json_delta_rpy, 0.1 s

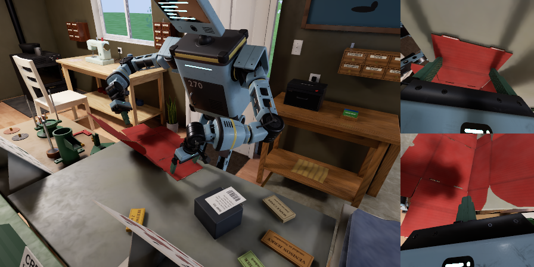R 450 -247 886, 26 71 -65, 89 9 44, 0. L 492 173 817, -9 -37 -92, 97 -25 0, 110. Base. Camera 1112 695 1424, -72 -50 -48, -58 81 2

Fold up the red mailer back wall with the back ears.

{"right": {"position": {"x": 5.0, "y": -7.1, "z": -1.5}, "rotation": {"roll": 2.2, "pitch": 2.7, "yaw": -1.8}}}
